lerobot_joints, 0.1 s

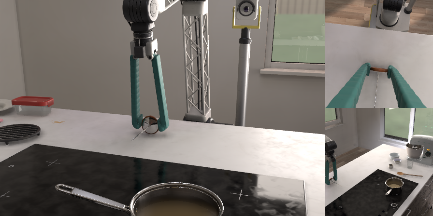R joints 5 5 101 -1 84 -5, 599 -55 42, -18 0 -98, 0 100 0, 70. Torso joints 130. Camera 1759 389 443, -91 -31 -27, -32 95 0
{"j1.pos": 5.1, "j2.pos": 4.9, "j3.pos": 100.7, "j4.pos": -1.0, "j5.pos": 84.5, "j6.pos": -4.9, "grip.pos": 37, "t1.pos": 130.0}

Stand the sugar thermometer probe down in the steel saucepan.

{"j1.pos": 5.1, "j2.pos": 4.6, "j3.pos": 99.5, "j4.pos": -1.0, "j5.pos": 85.8, "j6.pos": -4.9, "grip.pos": 29, "t1.pos": 130.1}
